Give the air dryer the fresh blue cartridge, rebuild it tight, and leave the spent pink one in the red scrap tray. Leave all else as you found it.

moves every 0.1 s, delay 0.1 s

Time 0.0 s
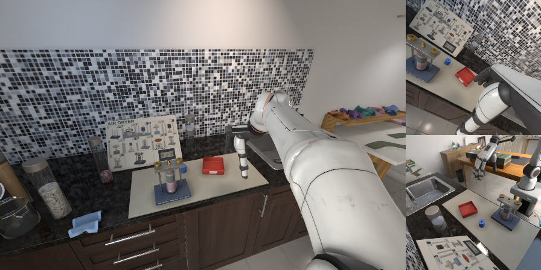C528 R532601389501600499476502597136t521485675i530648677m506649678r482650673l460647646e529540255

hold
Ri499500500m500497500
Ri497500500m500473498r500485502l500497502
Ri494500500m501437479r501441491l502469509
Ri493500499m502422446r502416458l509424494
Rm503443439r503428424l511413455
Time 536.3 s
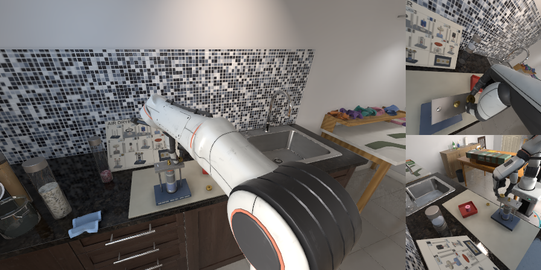C528 R473606402499600499541501591010t522544676i522588678m509563590r485560580l469560572e522541280

R501499499499518499500
R501499499499510499500
R501499499499504499500
hold
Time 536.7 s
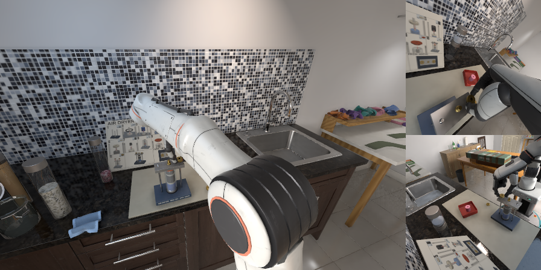C528 R474606402499600499562501579010t521544676i522588678m509563590r485560580l469560572e517543286

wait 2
Rt501513497i502484495m500501499r500501499
Rt501505499i501493498
Rt500499500i500501500m500499500r500499500
Rt500499500m500499501r500499500
Rt500499500i500502500
Rt500498500i500502500
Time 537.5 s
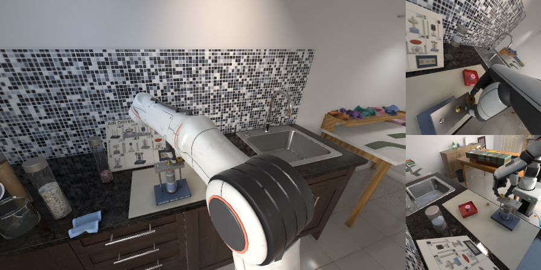C528 R474606402500600498562502579014t521542676i522591678m509563590r486560580l469560572e516543287

Rt500495500i500505500m500500501r500500501l500500501
Rt500494500i499506500m500497505r500500505l500499502
Rt500497500m500499510r500499505l501497507
Ri500501499m500499507r500498510l502495507
Rm500500504l501498507
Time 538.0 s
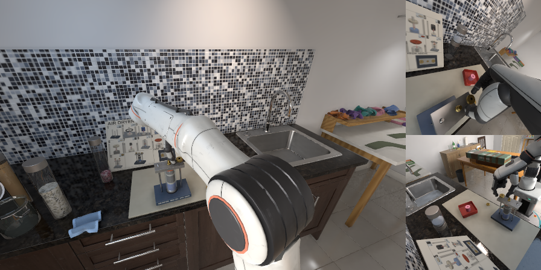C528 R474606402500600498562502579021t521537676i521597678m509561597r486559585l469557577e516543287

R501499499500496500500i500499500m499500503r500499507
R501499499500491500500r500500503l500501504
R502499499500483500500m500500503r500500502
R502499499500474500500m500500503r500500501
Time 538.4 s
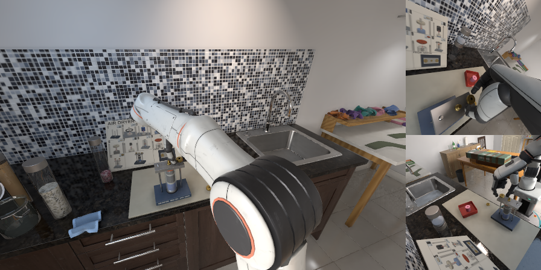C528 R473606402501600498549502587020t521537676i521597678m509560600r486557593l470556584e519542284

R502498499501467501500m500500503r500500501l500499501
R502498499501464502500m500501503
R502498499501465502500
R501498499501468501500m500501502l501500500
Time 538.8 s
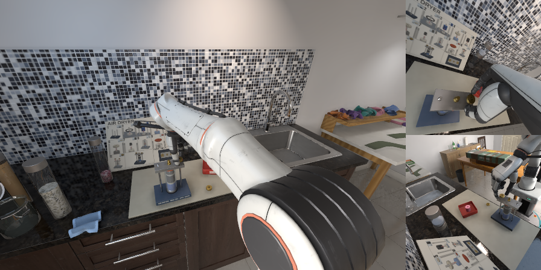C528 R473606402502600497505502600020t521537676i521597678m509561603r486557594l469555585e524541278

R501499499501471501500
R502499499500472502500
R502499500500473502500
R501499500500473502500
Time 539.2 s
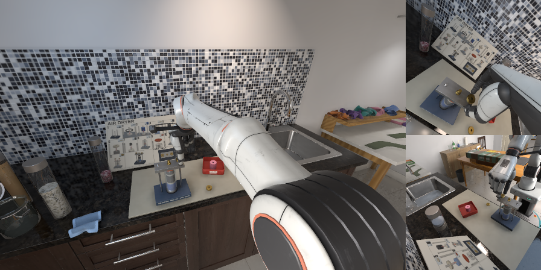C528 R473606401503600499456502590020t521537676i521597678m509561605r486557594l470555585e527540276

R501499500500473502500
R501499500500472501500
R501499499500471501500
R501499499499469501500
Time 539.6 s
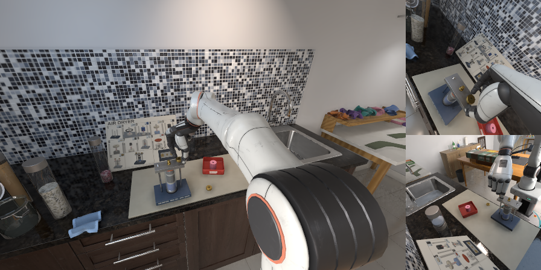C528 R473606401503600500422502563020t521537676i521597678m509561605r486557594l470555585e526541283

R501499499499467501500
R500500500499466501500
R501500500498467501500
R501500499498471501500
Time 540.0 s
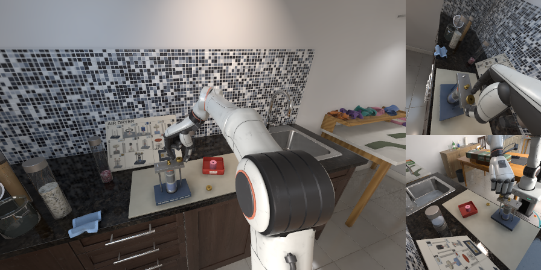C528 R473606401502600502401502517020t521537676i521597678m509561605r486557594l470555585e525546298

R501500499498480500500
R500499498498489500500
R500499498
R501500499499499500500
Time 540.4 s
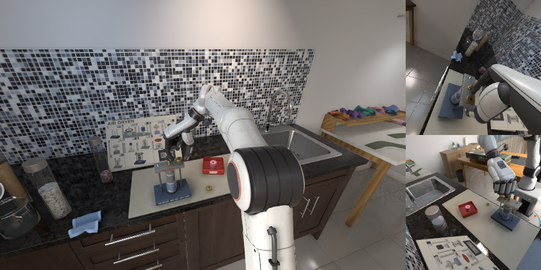C528 R473606400502600501400502497020t521537676i521597678m509561605r486557594l470555585e524549305

hold
hold
Rt500503501i500494500
R501499499
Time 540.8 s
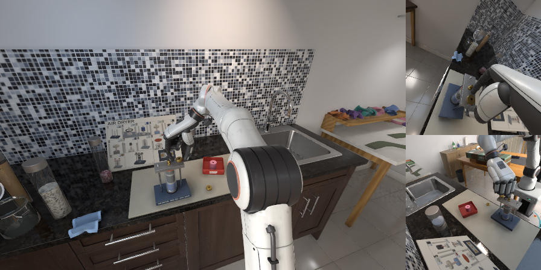C528 R473606400502600501400502497020t521538676i521596678m509561605r486557594l470555585e524549305

Rt500504500i500493499
Rt500506500i501493500
Rt500506500
Rt500501500i500500499
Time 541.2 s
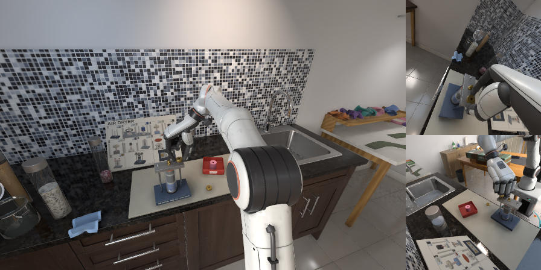C528 R473606400502600501400502497012t521542677i522590679m509561605r486557594l470555585e524549305

Rt500505498i500494498r500500499l500500499
Rt501512496i502487496m500500496r500500496l500500497
Rt502517495i503482495l501500496
Rt501517495m500500495r500500496l501501496
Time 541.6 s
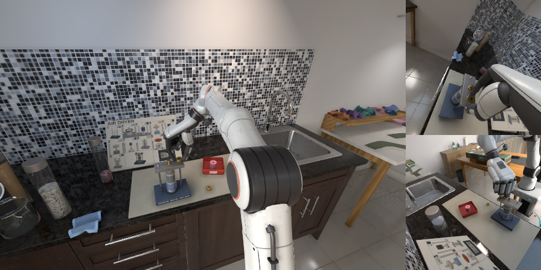C528 R473606400502600501400502497011t522543676i522589678m509561603r486557591l470555583e524549305

R501499499500502500500t501517495i502482494m500500495r500500496l501501496
R501499499500505500500r500500496
R501499499500511500500m500500496r500501496l500501497
R501499499501519500500i503483495m500500496r500501496l500501497
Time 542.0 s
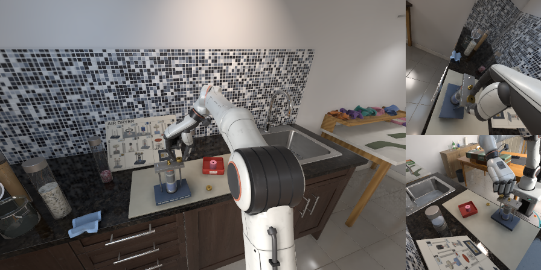C528 R473606400502600500400502503010t521543676i522588678m509562597r486557587l470556578e524549304

R501499499501526500500
R501499500501532500500m500500496r500501496l500501497
R501499500501535500500t503517496m500500496l500501497
R502498499502534500500
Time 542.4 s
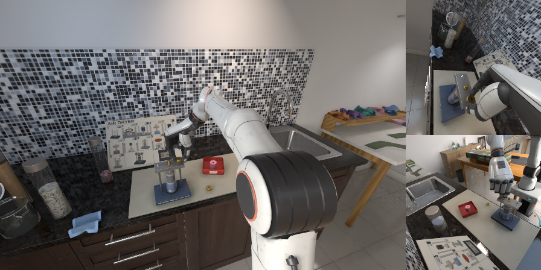C528 R473606401502600498413502550010t520543676i523588678m510562592r486559582l470558574e526543289

R502499499502532499500t504517496m500501497r499502498l500501498
R501499499502529499500
R501499499502528499500m500502499
R502499499501527500500
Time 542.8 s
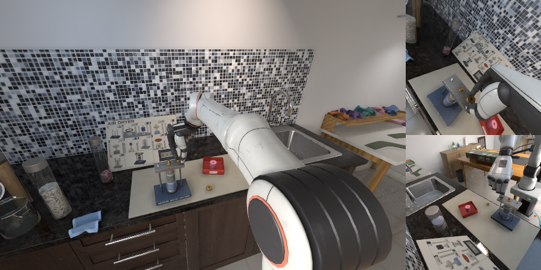C528 R473606401501600498440502580010t521544677i522588678m510563589r486560580l469559572e527541280

R502499499501527500500
R501499499501527499500
R501499499501528498500
R501499499500530498500
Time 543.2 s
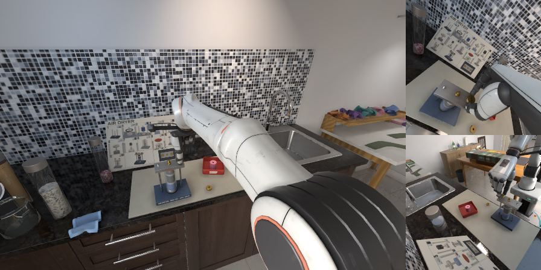C528 R473606402500600498484502599011t522544677i522588678m510564589r486560580l469559572e527540275

R501499499500531499500
R501500500500533499500
R501499499500535498500
R501499499500532498500
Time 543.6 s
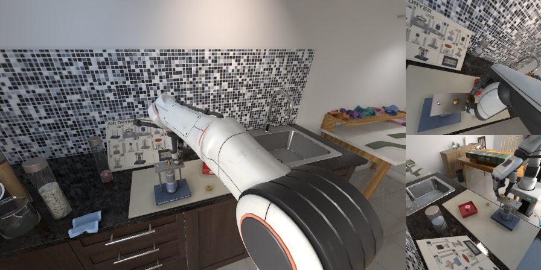C528 R473606402499600499534502594011t522544677i522588678m510564589r486560580l469559572e522541280

R501500499499527499500
R501499499499519499500
R501499499499511499500
R501500499499506499500
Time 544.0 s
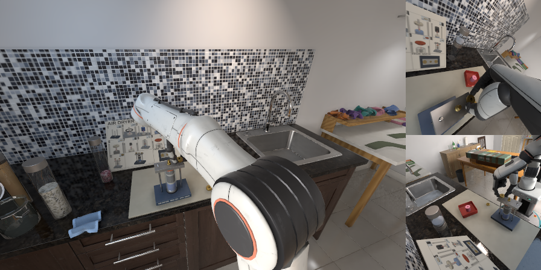C528 R474606402499600499559502580011t522544677i522588678m510564589r486560580l469559572e518543285

hold
hold
Rt502512497i501488497
Rt500503499i500496499
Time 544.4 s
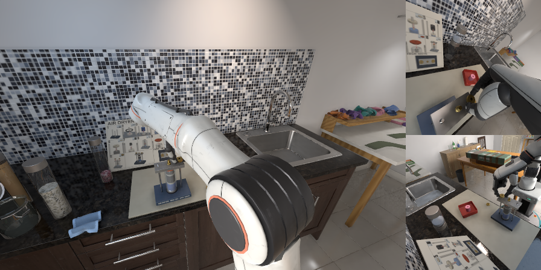C528 R474606402499600498562502578011t522544677i522588678m510564589r486560580l469559572e516543287

Rt500499500i500501500
Rt500498500i500501500
Rt500498500i500502500
Rt500498500i500502500
Rt500495500i500506500m500500503r500499502l500499502
Rm500497506r500499505l500498505
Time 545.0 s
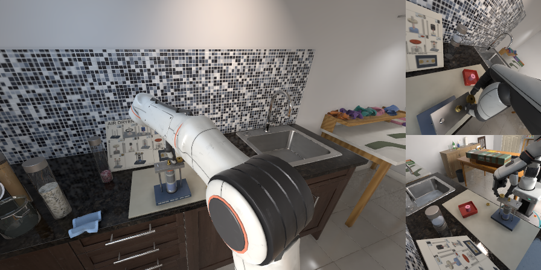C528 R474606402500600498562502578016t522541677i522592678m510564589r486560580l469559572e516543287

Ri499503500m500496508r500499505
Rt500499500m499498511r500498509l501498508
R501498499500499500500l501499505
R501498499500495500500m499502505r500499507l500500504
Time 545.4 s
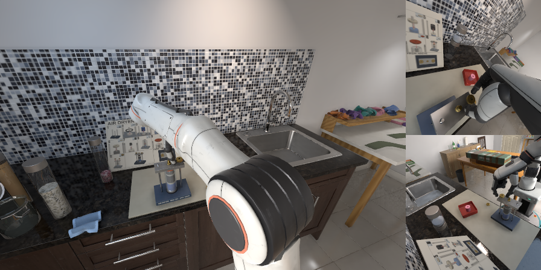C528 R474606402500600498562502578020t521537677i521596678m510560598r486558586l469557578e516543287

R502499500500489500500m500501503r500500503l501500502
R502499499500480500500m500501503r500500503l501500502
R501499499500471501500l501500502
R502499499501466501500l500499502
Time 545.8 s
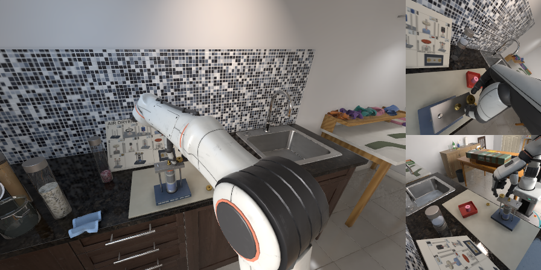C528 R473606402501600497541502591021t521537677i521596678m509561604r486557593l470556583e521541281

R502499499501464501500
R501498498501465501500
R501498499501469502500
R501499499501471502500
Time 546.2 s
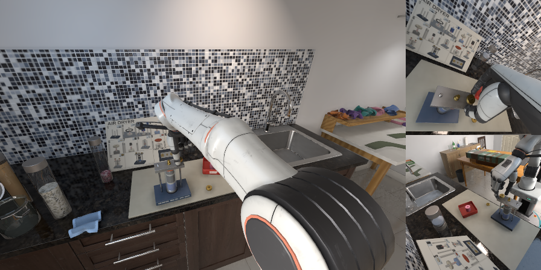C528 R473606401502600498489503599021t521537677i521596678m509562605r486557594l469555584e526540276

R502499500500472502500
R502499500500473502500
R501499500500473502500
R501499499500472501500
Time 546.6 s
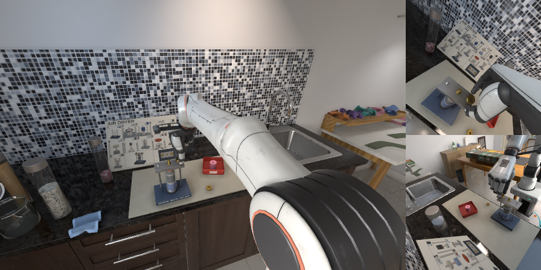C528 R473606401502600499449502586021t521537677i521596678m509562605r486557594l469555584e527540278

R501499499500472501500
R501500499500471501500
R501500500499468501500
R501500500499466501500
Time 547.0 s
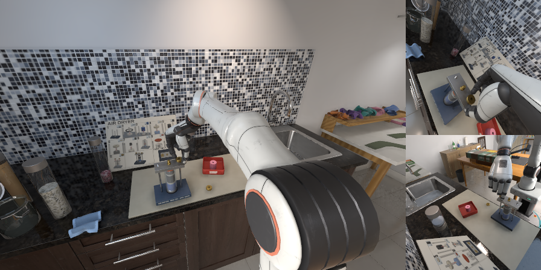C528 R473606401503600501417502556021t521537677i521596678m509562605r486557594l469555584e526542287

R501500499499466501500
R501500499498467501500
R501500499498474501500
R501500499498483500500
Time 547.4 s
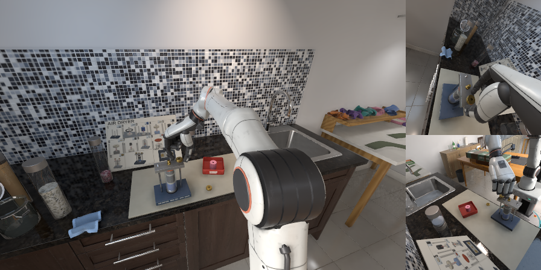C528 R473606401502600502400502509021t521537677i521596678m509562605r486557594l469555584e525547301

R501499499498491500500
R500500499
hold
hold
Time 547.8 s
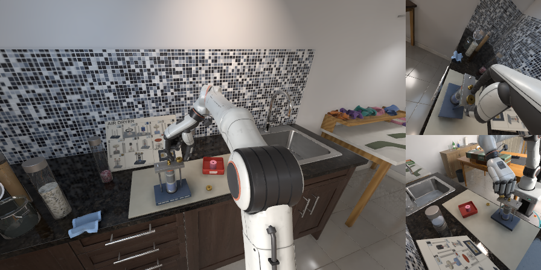C528 R473606400501600501400502497021t521537677i521596678m509562605r486557594l469555584e524549305

R501499499500500500500t500501500i500498500
Rt500505500i500493500
hold
Rt500505500i500493500
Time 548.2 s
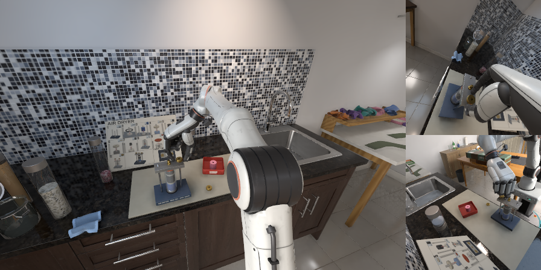C528 R473606400502600501400502497017t522539677i522593679m509562605r486557594l469555584e524549305

Rt500504500i501493500
Rt500501500i500498499
Rt500506498i501491497m500500499r500500499l501500499
Rt501513496i502486495m500499495r500500496l501501496
Rt501518495i503481494
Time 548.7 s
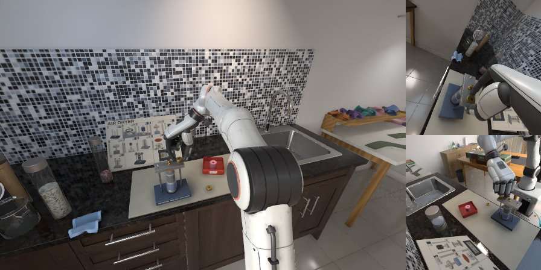C528 R473606400502600501400502497013t522542677i522589678m509562605r486557594l470555584e524549305

R501499499500502500500m500500495r500500496l501501496
R501499500500506500500m500500495r500500496l501501496
R501498500500513500500r500500496
R501498500501522500500m500500496r500501496l500501497
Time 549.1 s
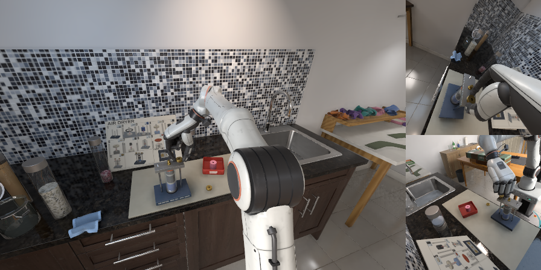C528 R473606400502600500400502501010t522543676i522588678m509562599r486557589l470557579e524549304

R501499500501529500500m500500496r500501496l500501497
R502499500501534500500
R502498500501535500500t502517495m500500496r500501496l500501497
R502498499502532500500m500501496l500501497
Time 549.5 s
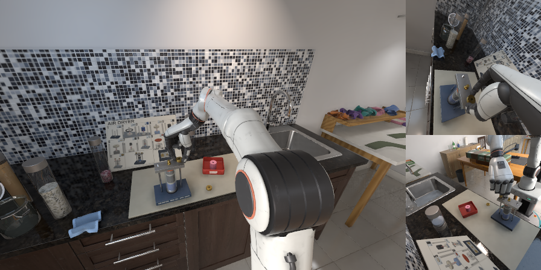C528 R473606401502600498412502548010t521543676i522588678m509562594r486558584l470558575e526542288

R502499499502531499500
R502498499502529499500m500502498r499502498l500501499
R502498500502528499500
R502498499502527499500
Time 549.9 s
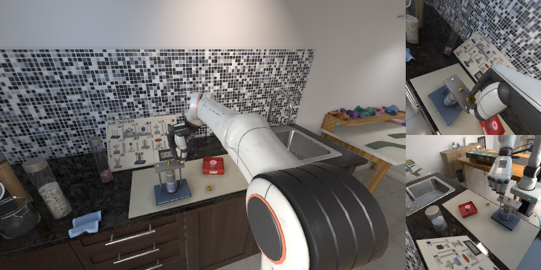C528 R473606401501600498438502579011t522543676i522588678m509563590r486559581l469559573e527541280

R502498499501527499500m500500499r500502499
R502499499501527499500
R502499499501528499500
R502499499500529499500
